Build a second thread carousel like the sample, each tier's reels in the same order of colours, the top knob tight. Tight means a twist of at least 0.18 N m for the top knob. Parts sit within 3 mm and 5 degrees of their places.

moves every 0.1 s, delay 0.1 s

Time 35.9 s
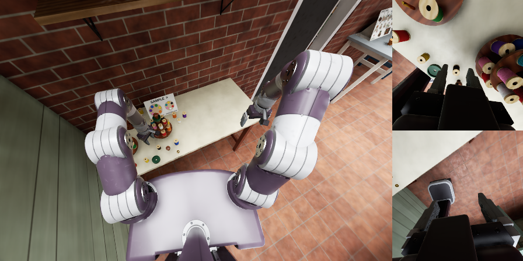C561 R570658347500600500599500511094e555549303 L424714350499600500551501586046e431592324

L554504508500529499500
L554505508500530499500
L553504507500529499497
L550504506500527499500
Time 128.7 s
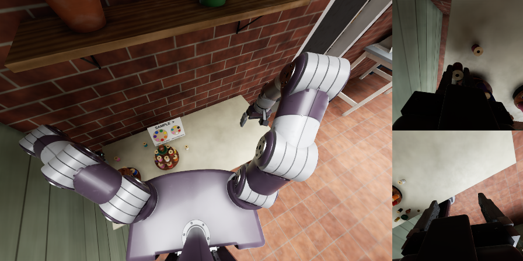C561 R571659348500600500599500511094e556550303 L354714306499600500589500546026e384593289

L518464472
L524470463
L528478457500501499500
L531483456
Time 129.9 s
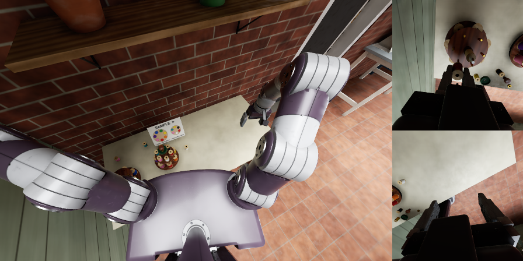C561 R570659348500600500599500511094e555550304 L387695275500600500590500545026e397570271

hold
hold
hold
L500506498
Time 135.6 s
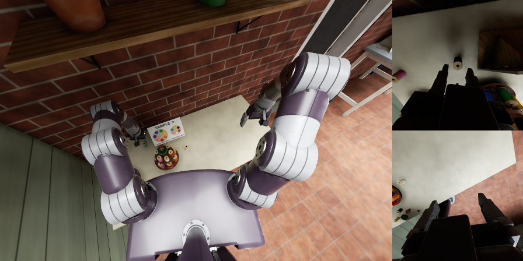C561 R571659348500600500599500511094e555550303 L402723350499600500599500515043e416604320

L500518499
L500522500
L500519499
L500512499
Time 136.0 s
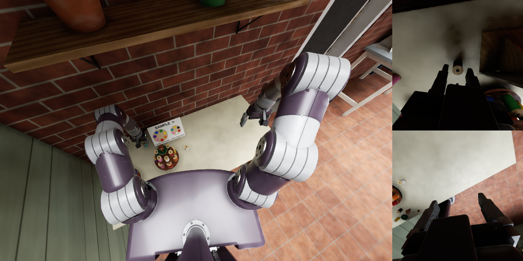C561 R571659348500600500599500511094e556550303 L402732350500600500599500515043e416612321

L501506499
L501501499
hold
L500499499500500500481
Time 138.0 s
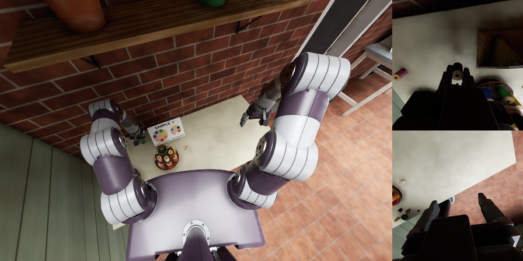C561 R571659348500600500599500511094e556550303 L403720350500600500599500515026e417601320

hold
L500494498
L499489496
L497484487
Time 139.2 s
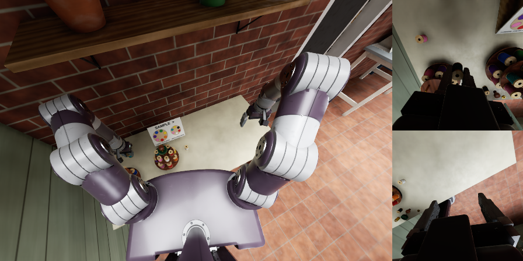C561 R571659348500600500599500511094e556550303 L393700311500600501599500517026e406577299

L487483456499499500500
L490486464
L493491472
L496498483
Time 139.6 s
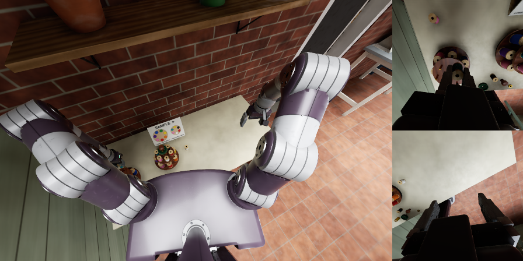C561 R571659348500600500599500511094e556550304 L389696298500600501598500517026e402570288

L498503492
L499503497
hold
hold
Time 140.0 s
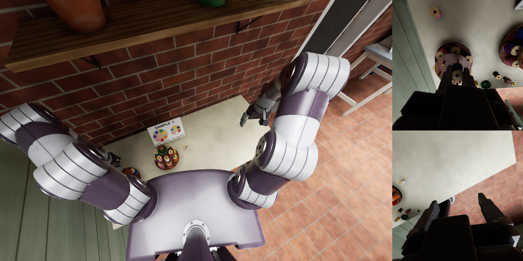C561 R571659348500600500599500511094e556550303 L388697297500600500598500517026e401571287

hold
L501506499
L502512500
L501511500
L501506499
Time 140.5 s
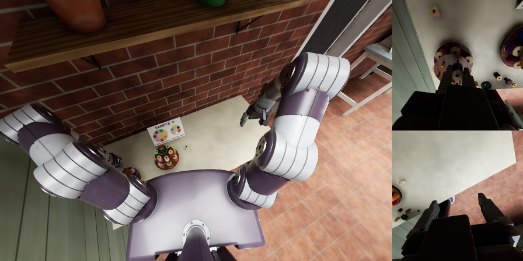C561 R571659348500600500599500511094e556550304 L389700297500600500598500517026e400575289

L501504499
L501503499
L500501499
L500500499
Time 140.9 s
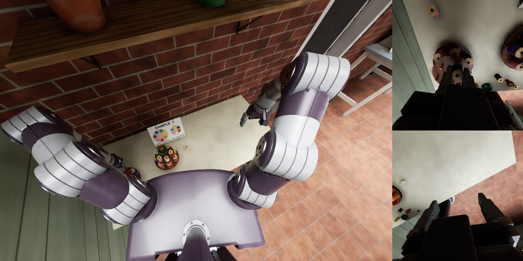C561 R571659348500600500599500511094e556550304 L389702297500600500598500517026e399576289

hold
hold
L500506499
L501513500
L501513500
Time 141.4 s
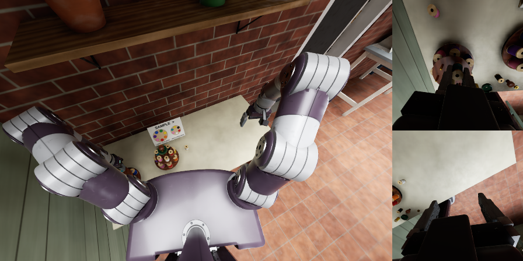C561 R570659348500600500599500511094e556550304 L389704297500600500599500517026e398579290

L500508499500500500515
L500503499500500500509
hold
L501499499
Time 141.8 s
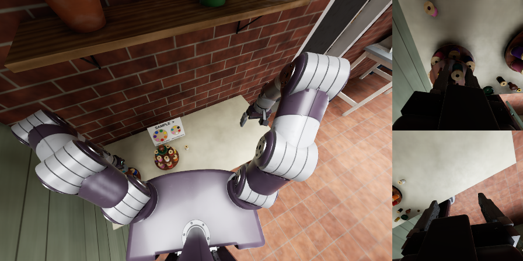C561 R571659348500600500599500511094e556550303 L389708297500600500598500517035e397581290

L501498499
L501494499
L501489500
L502479501
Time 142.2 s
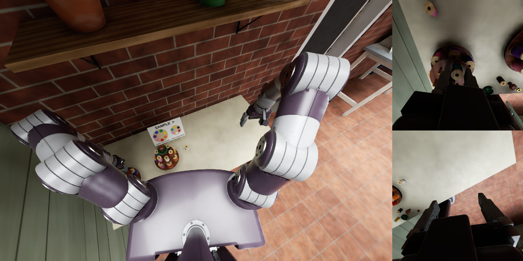C561 R571659348500600500599500511094e556550304 L389706297500600500599500517035e398579290

L504472503
L510473513500499500500
L518480524500498500504
L524491534
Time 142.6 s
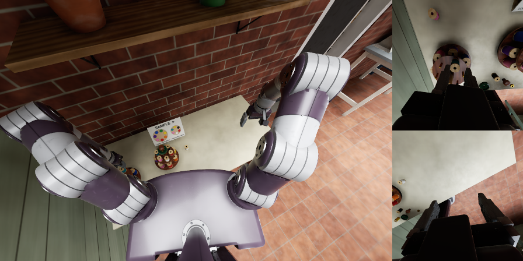C561 R571659348500600500599500511094e556550304 L393695303499600500598500519038e405570292

L528501539500499500500
L530507542500498499500
L531509543501498499500
L533508543501498499500
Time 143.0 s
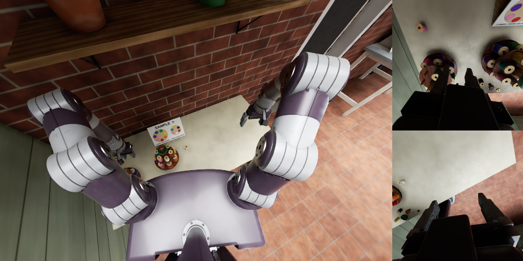C561 R571659348500600500599500511094e555550303 L405697321499600500598501521039e416573304

L535507543501498500505
L536507543501498500500
L538508541501498499500
L540510536501497499500
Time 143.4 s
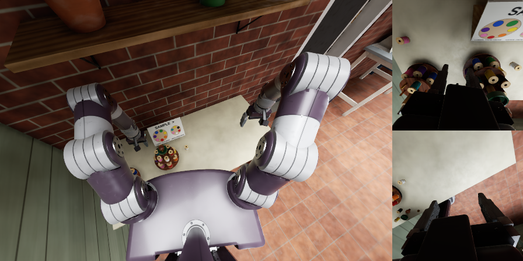C561 R570659348500600500599500511094e555550303 L418700337499600499597501524044e428578315

L544511530
L549512523501498499500
L553513516501498499500
L553514507501497499500
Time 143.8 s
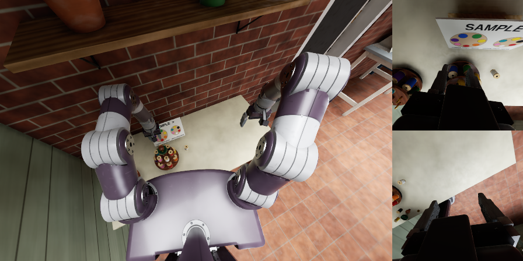C561 R571659348500600500599500511094e555550303 L437705349499600499596501527044e443585321

L552513499
L552512493501498499500
L553511490501498499500
L552511489501498499500
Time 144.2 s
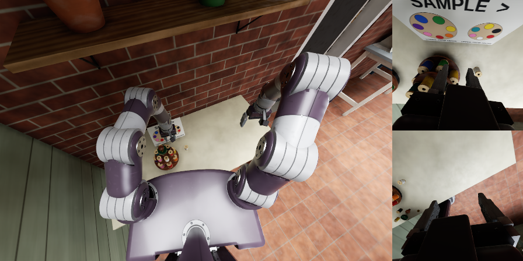C561 R570659348500600500599500511094e555550303 L459711349499600500595501531044e458589322

L549513489500498499500
L536518492
L522523494
L510521496
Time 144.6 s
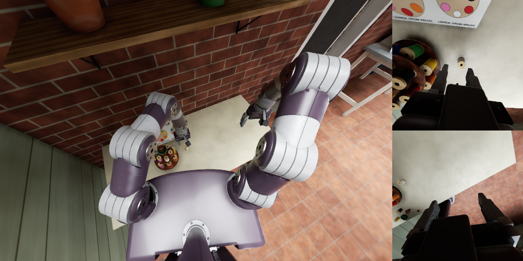C561 R570659348500600500599500511094e555550303 L476717346499600500595501533044e470597321

L503514498
L500506498
hold
hold
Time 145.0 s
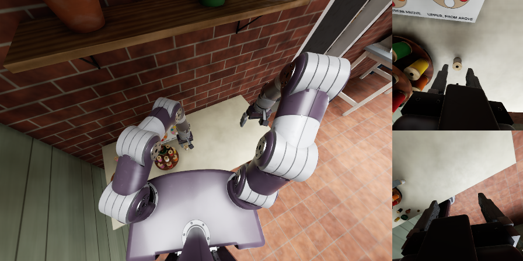C561 R570659348500600500599500511094e555550303 L479723345500600500595500533044e471600321

L500500499
L499501499
L499504499
L499509498
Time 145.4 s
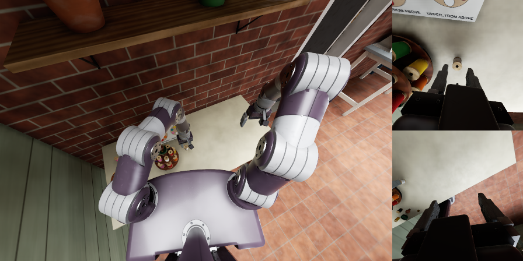C561 R570659348500600500599500511094e555550303 L478723345500600500595500533044e471601322

L500517498
L500523499
L500520499
L499513499
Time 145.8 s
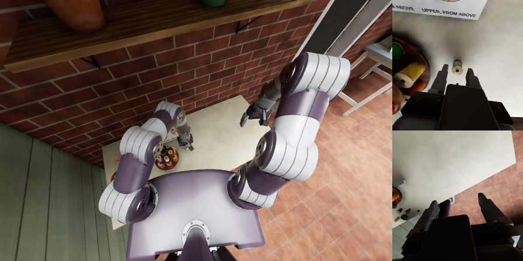C561 R570659348500600500599500511094e555550303 L479731345499600500595501533044e471609322

L499506499
hold
hold
L499499499501499500480
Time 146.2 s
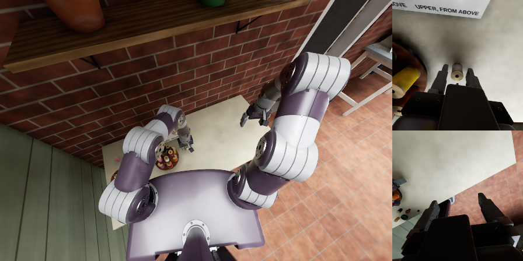C561 R570659348500600500599500511094e555550303 L479734345500600500594500533044e471611322

hold
L499499499500500500500
hold
hold
hold
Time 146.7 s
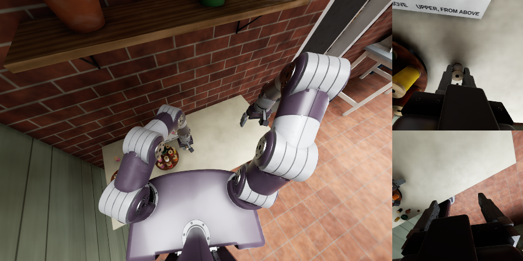C561 R570659348500600500599500511094e555550303 L479734345499600500594500533026e471611322

L500499499500500500490
L500499499500500500490
L500500499500500500490
hold
L499496499
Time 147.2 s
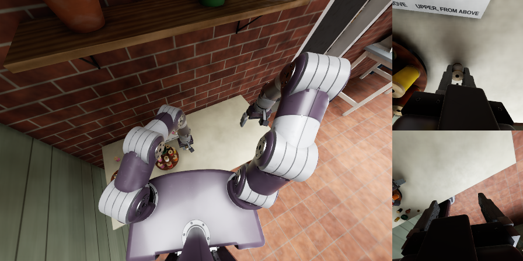C561 R570659348500600500599500511094e555550303 L479734345499600500594501533026e471611322

L499491499
L499482498
L499472497
L499470497
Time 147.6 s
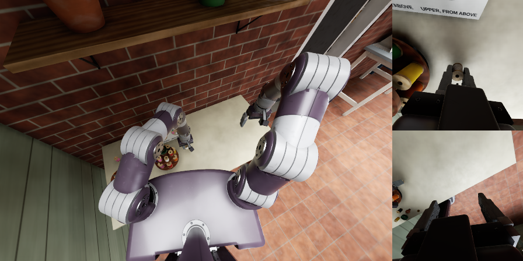C561 R570659348500600500599500511094e555550303 L479727344500600501594500533026e471604321

L499477498
L499487499
L499494500
hold
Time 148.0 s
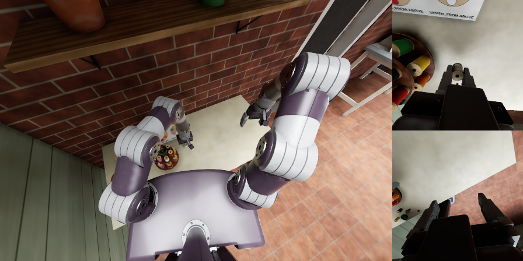C561 R570659348500600500599500511094e555550303 L479720344499600500594501533026e471598321

hold
hold
hold
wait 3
L498495499
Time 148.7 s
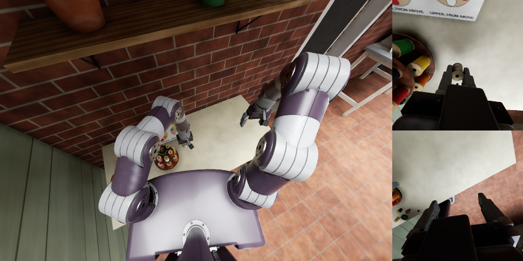C561 R570659348500600500599500511094e555550303 L479720344499600500594501533026e471598321

L496489499
L487483501500497499500
L476480504500494500500
L463479506500491500500
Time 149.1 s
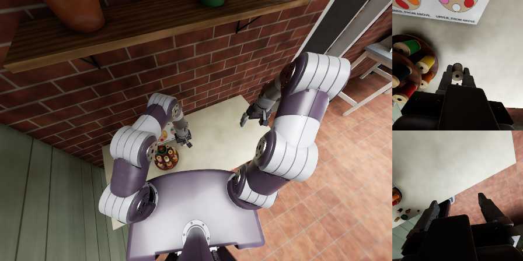C561 R570659348500600500599500511094e555550303 L473714345500600501593500537026e466592320

L454479506500489500500
L449479507500488500500
L448479507500487501500
L449479504499487501500
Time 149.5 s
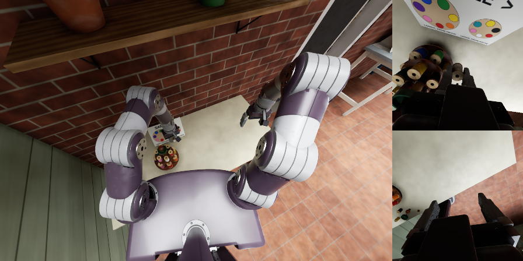C561 R570659348500600500599500511094e555550303 L451704349501600501584499555026e451584320

L450479501499487501500
L449479495500486501500
L449479488500486501500
L452479480500486501500
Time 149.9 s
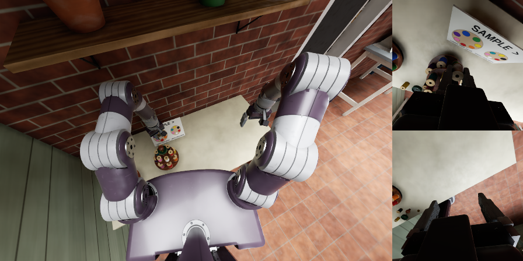C561 R570659348500600500599500511094e555550303 L429695346501600501571499570026e437576316

L455480473499486501500
L459482466499486501500
L462484462499486501500
L465485458499487500500
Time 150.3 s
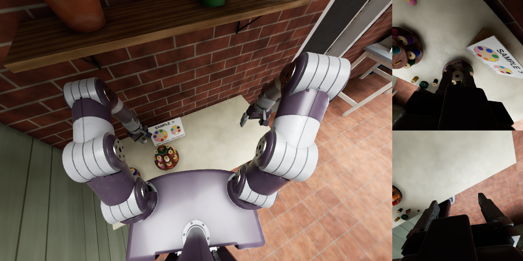C561 R571659348500600500599500511094e555550303 L413688332500600501555499583026e425568306

L467486456499488500500
L468486454499488501500
L468486454499487501500
L468486454499487500500
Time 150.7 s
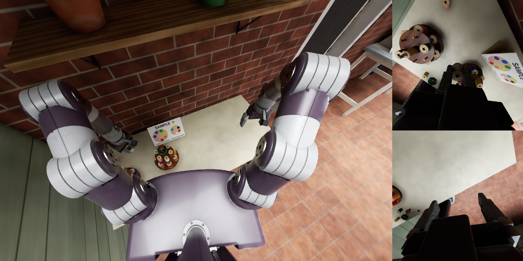C561 R571659348500600500599500511094e556550303 L401683315500600502541498591026e417561293

L467486454499488500500
L467486453499488501500
L468487453499487501500
L470495454498488500500
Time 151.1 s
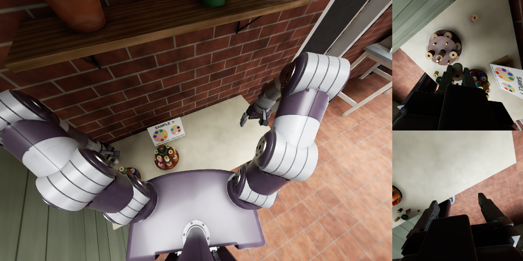C561 R571659348500600500599500511094e556550304 L385677294500600502521498598026e410556279

L472505457498489500500
L478521467499491501500
L486535478499494501500
L494538489499497501500
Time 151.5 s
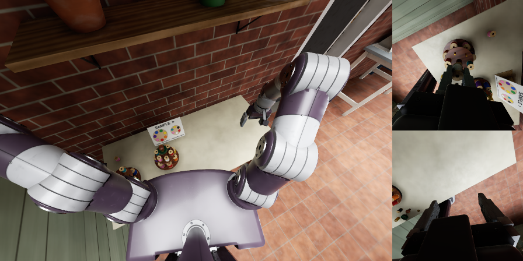C561 R571659348500600500599500511094e556550304 L378687282501600501510499599026e400562273

L499534496
L500524499
L501515499
L501506499
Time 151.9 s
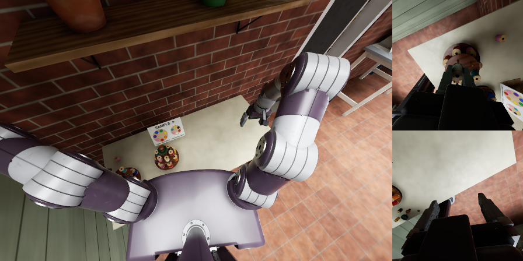C561 R571659348500600500599500511094e556550304 L377696281500600500510500600026e394571274

hold
hold
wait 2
L501500500
hold
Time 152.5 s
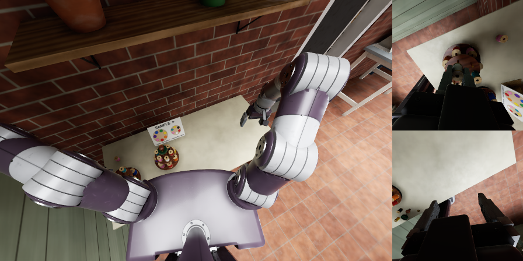C561 R571659348500600500599500511094e556550304 L378697281500600500510500600026e394572274

hold
hold
L502506500
L502513500
L501512500
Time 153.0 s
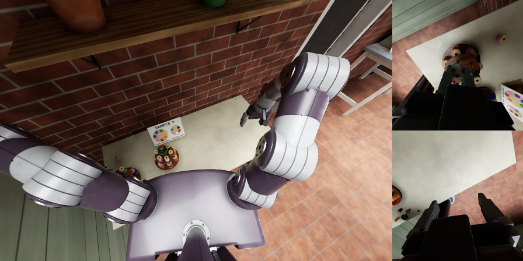C561 R571659348500600500599500511094e556550304 L378699281500600500510500600026e392574275

L501507500
L501504499
L501503499
L501502499
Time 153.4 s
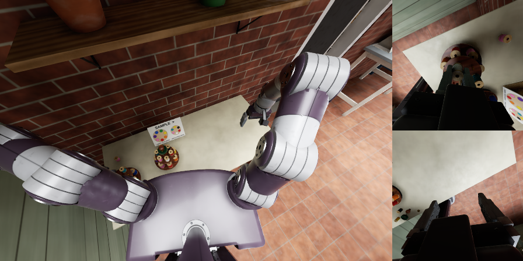C561 R571659348500600500599500511094e556550304 L378702282500600500510500600026e391577276

hold
hold
hold
L501506499
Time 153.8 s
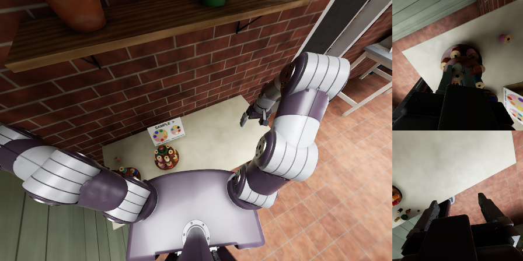C561 R571659348500600500599500511094e556550304 L378703282500600501510500600026e391577276

L501512499
L501512499
L500507499500500500515
L500503499500500500509
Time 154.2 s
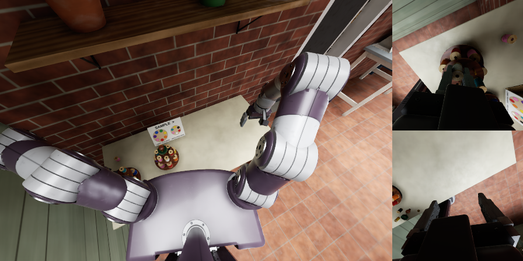C561 R571659348500600500599500511094e556550304 L378708281500600500510500599041e390581276

hold
hold
L501498499
L501494499
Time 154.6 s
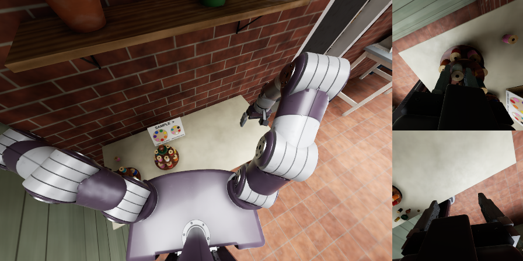C561 R571659348500600500599500511094e556550304 L378707281500600500510500599035e389582277

L500488499
Re500501500 L499478502e504480500
L498472506
L493479516
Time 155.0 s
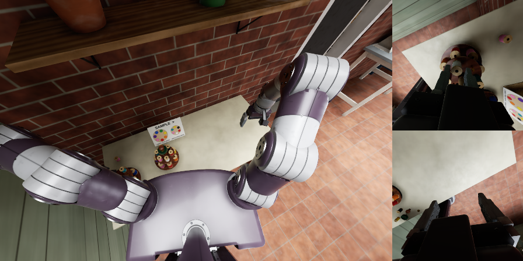C561 R571659348500600500599500511094e556550304 L377699284500600500510500599035e392574277

L488492526500500500503
L484507536
L482519543500500500504
L481524546
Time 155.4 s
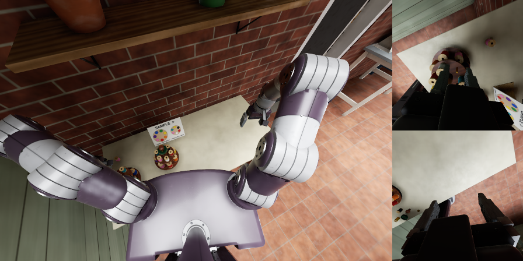C561 R571659348500600500599500511094e556550303 L370703300500600499510501599042e391579285

L481524545501500500500
L481524544
L481525542
L486527533
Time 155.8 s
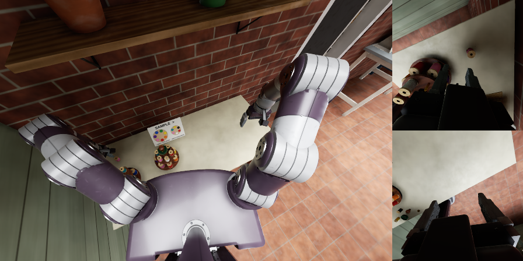C561 R571659348500600500599500511094e556550303 L362713316500600499510501600042e389594296

L491528522501500501504
L496522511
L499514503
L501506499501500500497
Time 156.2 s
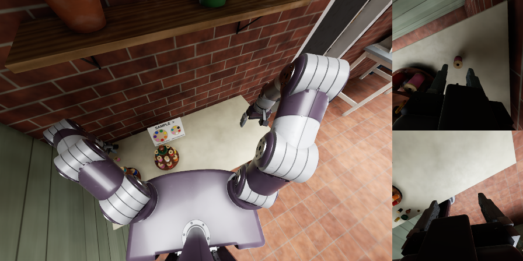C561 R571659348500600500599500511094e556550303 L360723322500600500510500600044e389605299

L501501498501500500500
hold
hold
hold
hold
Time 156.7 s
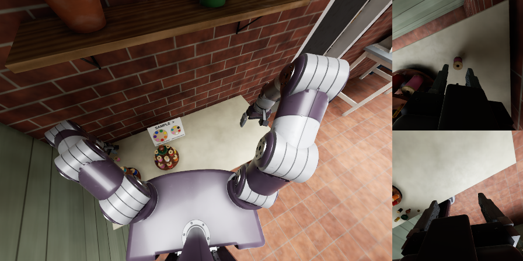C561 R571659348500600500599500511094e556550303 L360723322500600500510500600043e388606299

L500504499
L500510499
L501517500
L501521500
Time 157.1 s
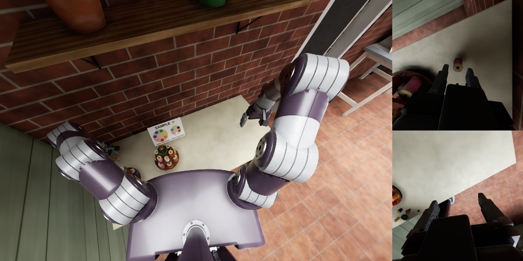C561 R571659348500600500599500511094e556550303 L360727322500600500510500600043e388610300

L501518500
L501512500
L501505499
hold
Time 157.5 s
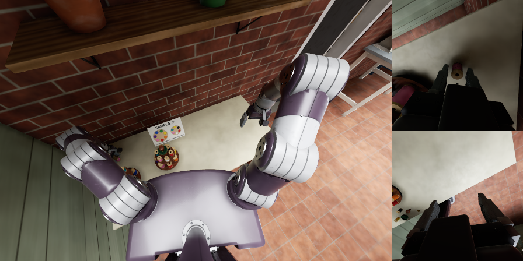C561 R571659348500600500599500511094e556550303 L360733322500600500510500600043e388616300

L501499499
L501499499500500500481
L501499500
L500499500
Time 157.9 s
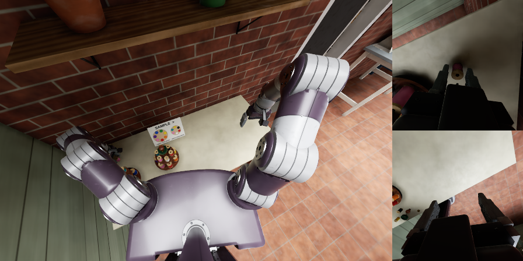C561 R571659348500600500599500511094e556550303 L360733322500600500510500600026e388616300

hold
hold
L501499499500500501490
hold
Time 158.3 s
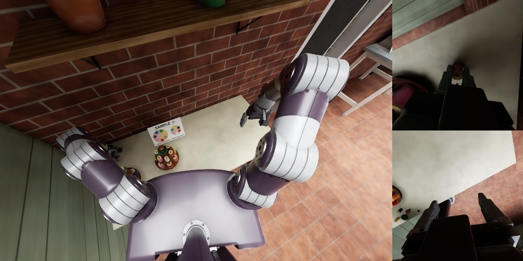C561 R571659348500600500599500511094e556550303 L360733322500600500510500600026e388616300

L501498499
L501493499
L501486500
L502476500
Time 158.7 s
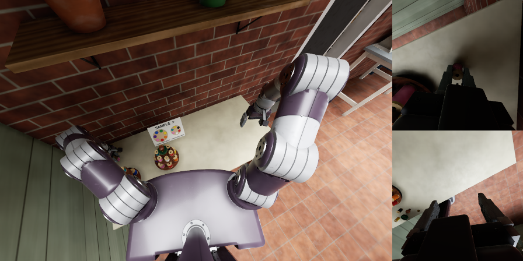C561 R571659348500600500599500511094e556550303 L360730322499600500510500600025e388613300

L502469499500500499500
L502473499
L502482499
L501491499
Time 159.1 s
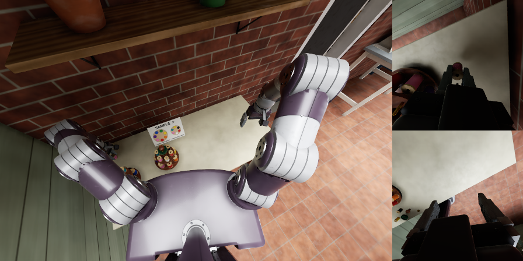C561 R571659348500600500599500511094e556550303 L360720323500600501510500600025e389604300

hold
hold
hold
L502496496
